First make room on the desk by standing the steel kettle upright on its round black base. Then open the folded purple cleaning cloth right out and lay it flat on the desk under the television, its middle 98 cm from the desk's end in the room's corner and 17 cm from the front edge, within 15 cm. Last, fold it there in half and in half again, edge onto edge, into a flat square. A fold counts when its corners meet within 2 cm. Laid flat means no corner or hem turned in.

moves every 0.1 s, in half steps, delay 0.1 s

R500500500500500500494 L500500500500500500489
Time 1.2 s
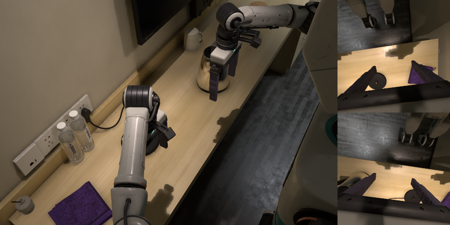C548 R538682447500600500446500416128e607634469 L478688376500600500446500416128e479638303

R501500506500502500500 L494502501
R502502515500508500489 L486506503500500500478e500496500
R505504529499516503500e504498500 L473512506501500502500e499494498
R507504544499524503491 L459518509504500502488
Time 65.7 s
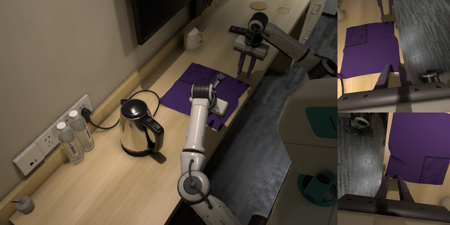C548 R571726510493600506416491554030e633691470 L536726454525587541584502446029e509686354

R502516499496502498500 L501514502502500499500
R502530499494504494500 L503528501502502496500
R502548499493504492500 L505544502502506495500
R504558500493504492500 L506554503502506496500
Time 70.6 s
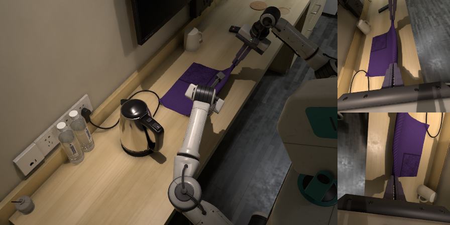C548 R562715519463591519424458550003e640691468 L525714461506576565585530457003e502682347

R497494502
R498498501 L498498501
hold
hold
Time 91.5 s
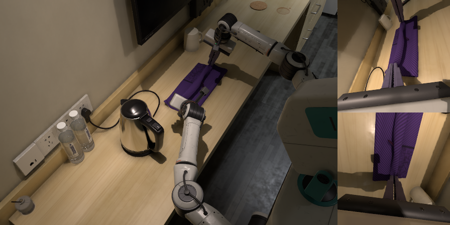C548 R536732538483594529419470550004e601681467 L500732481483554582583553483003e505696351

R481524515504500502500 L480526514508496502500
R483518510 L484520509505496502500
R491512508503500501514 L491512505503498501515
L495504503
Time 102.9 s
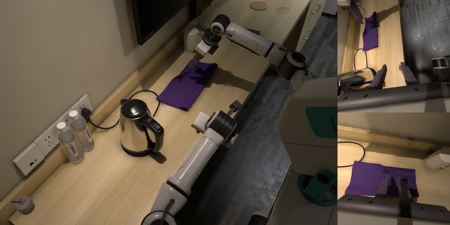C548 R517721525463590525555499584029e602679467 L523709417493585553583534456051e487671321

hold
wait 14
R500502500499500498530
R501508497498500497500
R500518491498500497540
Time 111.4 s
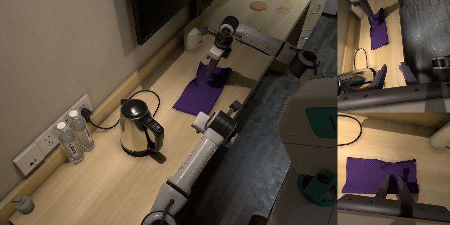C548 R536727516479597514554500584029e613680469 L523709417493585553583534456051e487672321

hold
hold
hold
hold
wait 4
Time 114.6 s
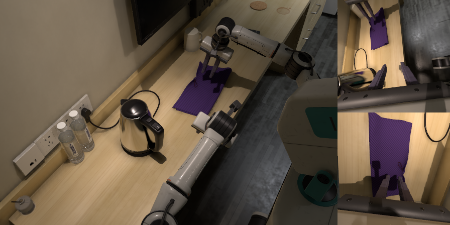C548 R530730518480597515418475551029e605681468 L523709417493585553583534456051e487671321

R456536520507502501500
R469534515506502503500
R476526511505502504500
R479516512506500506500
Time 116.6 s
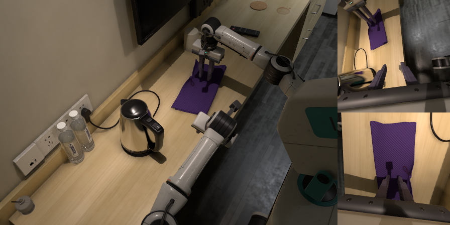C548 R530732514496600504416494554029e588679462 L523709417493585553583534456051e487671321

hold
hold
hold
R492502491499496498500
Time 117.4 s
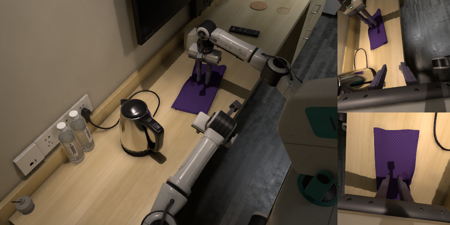C548 R526734508499600501411499546029e584680460 L523709417493585553583534456051e487671321

R479526475496490498500
R490530487
R497528495
R500520500
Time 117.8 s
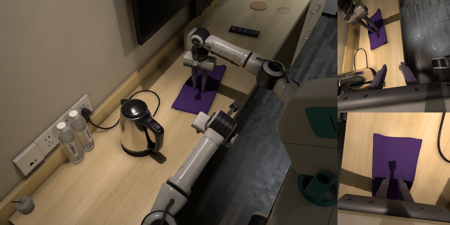C548 R523741504500600500409500542029e582683460 L523709417493585553583534456051e487671321

R500512500500498500494
hold
R500506500500498500490
R503506501500498500492
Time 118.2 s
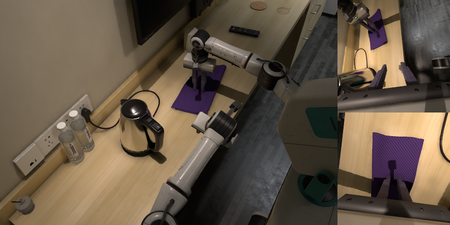C548 R523741504500600500409500540020e583683460 L523709417493585553583534456051e487671321

R504506500500498500490
R506506499500498500500
R508506498500496500497
R508506498
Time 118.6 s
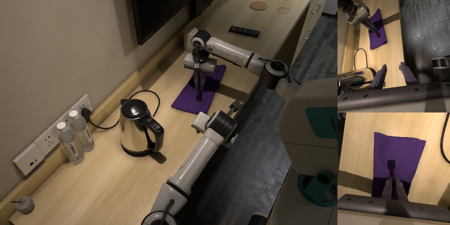C548 R524741504499600501408499538006e586683462 L523709417493585553583534456051e487672321

R509506500499498498495
R509506500499498498500
R508506498499498498500
R508506498499498498500
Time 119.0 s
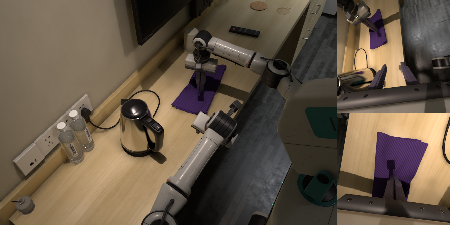C548 R525741503500600500407500536003e587684463 L523709417493585553583534456051e487672321

R509506500499498498500
R507506501499496498500
R504506500
hold
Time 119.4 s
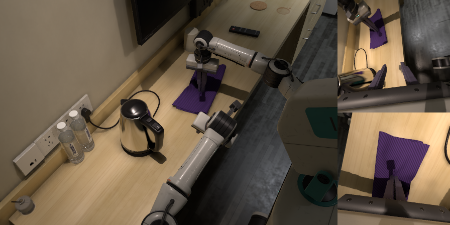C548 R526741503500600500406500535003e588684463 L523709417493585553583534456051e487671321

R503506501500500500500
hold
hold
R500500500500500500500
hold
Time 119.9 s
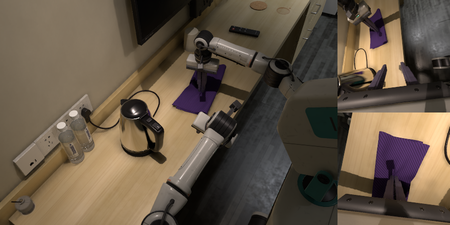C548 R526741503499600500406499535003e589684463 L523709417493585553583534456051e487671321

hold
hold
R503504501500502500514
R503506501499502498500
R506506499499502498500
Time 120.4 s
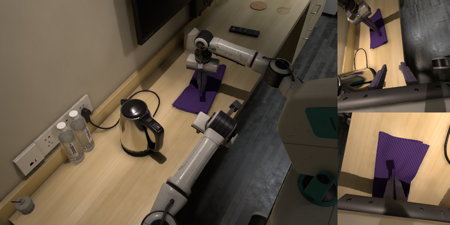C548 R526741503500600500407500536011e589684463 L523709417493585553583534456051e487671321

R508506498499502498521
R508506498500502500500
R508506498500504500507
R510506497
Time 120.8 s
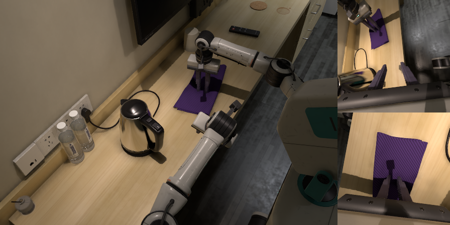C548 R527741503499600500407499538030e591684464 L523709417493585553583534456051e487671321

R508506498499502498500
R508506498499502498500
R508504498
R508498498500502500500
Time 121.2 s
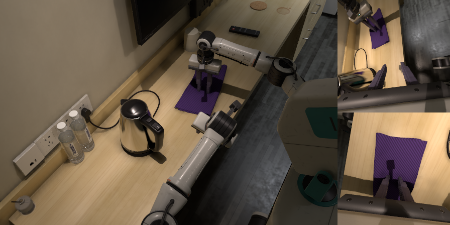C548 R529741502500600500408500539030e593684465 L523709417493585553583534456051e487672321

R504488500
R501472506501500502500
R499458514504498502500
R501456534511498507500
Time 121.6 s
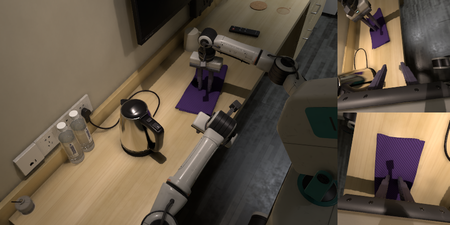C548 R529734505498600503408497538031e594681465 L523709417493585553583534456051e487671321

R501462550517500513500
R502472547516500512500
R499482535512500509500
R499492519507500505500
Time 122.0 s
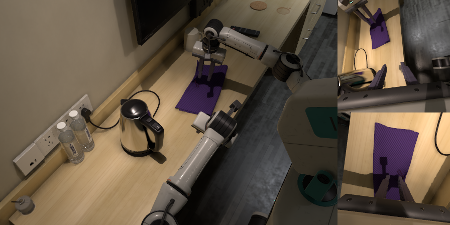C548 R529729514490599513408485538031e598679466 L523709417493585553583534456051e487671321

R501498506
hold
hold
R505502518503500501500
R512506537505498502500
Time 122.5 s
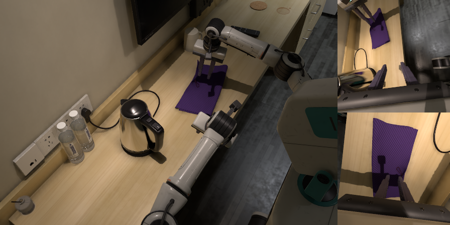C548 R529728514489598514408485537031e598679466 L523709417493585553583534456051e487671321

R520510555507494501500
R525510569510492501500
R525512573511492503500
R525514569511494503500
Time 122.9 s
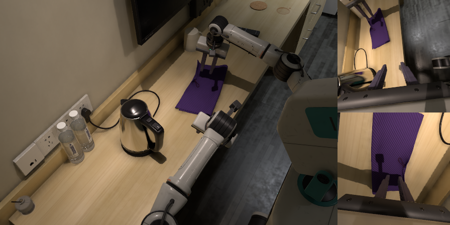C548 R535731530487597520407481531031e598680466 L523709417493585553583534456051e487671321

R517520550509496500500
R510524529504498500500
R506528515503498501500
R504530507
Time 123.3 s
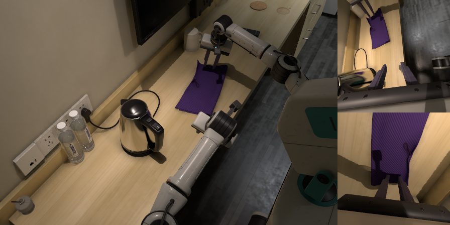C548 R537735537486596523406480528031e597683466 L523709417493585553583534456051e487671321

R502524503
R501516502
R508510498496504498500
R518508492494508497500
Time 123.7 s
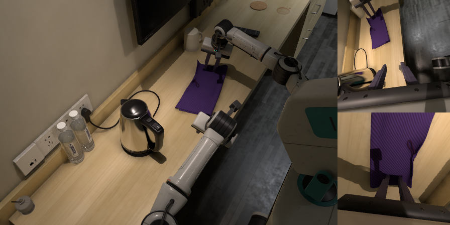C548 R538739537487596523406480529030e597684467 L523709417493585553583534456051e487671321

R529510486488512495500
R540510485483516494500
R542510481483518494500
R543510478484518493500
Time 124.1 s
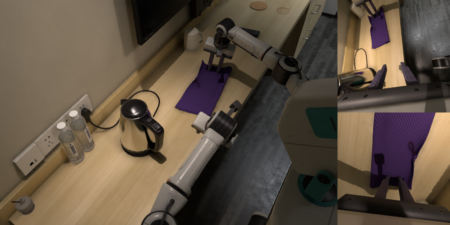C548 R544740535491598515409486539030e598684467 L523709417493585553583534456051e487672321

R543510478482520492500
R540510477482520492500
R534510479484518493500
R530508483489514493497
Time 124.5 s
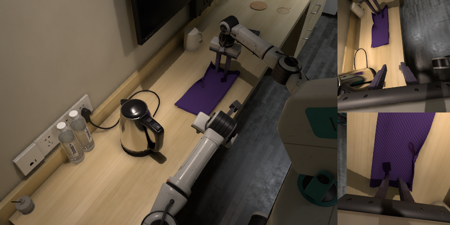C548 R552741530497600504415496553030e598684467 L523709417493585553583534456051e487671321

R517506490493508495500
R509506495496502498490
hold
R502506499500498500496
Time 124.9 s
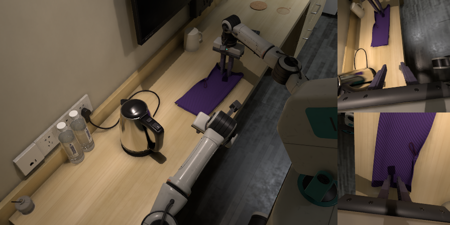C548 R555741528500600500418500557021e598684467 L523709417493585553583534456051e487671321

R503506498
R505506497500498500493
R507506496499498498500
R507506496499496498496
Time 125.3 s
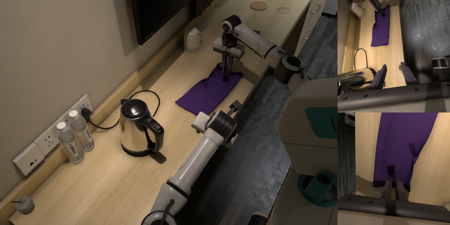C548 R556741528499600501417499555011e601684468 L523709417493585553583534456051e487671321

R507506496
R508506498498498501500
R509506495497498499500
R509506495499498498500
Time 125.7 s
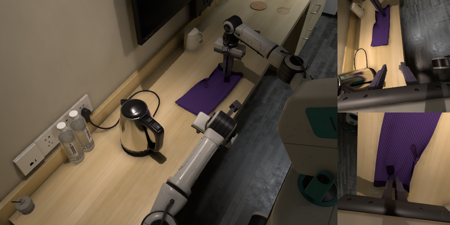C548 R557741527499600500416499554008e603684468 L523709417493585553583534456051e487672321

R507506496499498498500
R508506498499498498500
R506506499499496498500
hold
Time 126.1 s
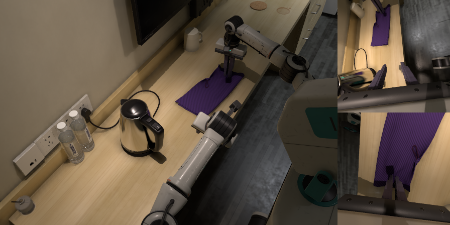C548 R558741526500600500414500551008e605684469 L523709417493585553583534456051e487671321

hold
R500502500500500500500
hold
hold
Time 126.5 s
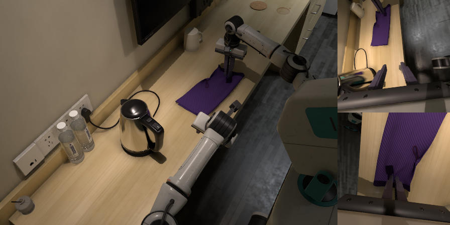C548 R558740526500600500414499551008e605684469 L523709417493585553583534456051e487672321

hold
R500500500
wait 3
R500502500
R502506499500500500505
R504508500500502500509
R506506499
